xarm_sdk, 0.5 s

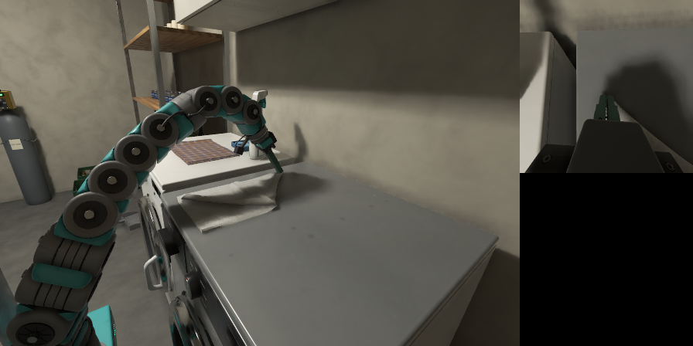R 722 60 869, 53 -9 -84, -17 -99 0, 2. Camera 233 -537 1155, 53 77 -37, 83 -56 2
arm.set_servo_cartesian([722.5, 60.1, 869.3, 179.9, -32.6, -9.7])
arm.set_gripper_position(17)

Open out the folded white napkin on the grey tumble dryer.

arm.set_servo_cartesian([722.0, 60.7, 869.2, 180.0, -32.8, -9.6])
arm.set_gripper_position(13)
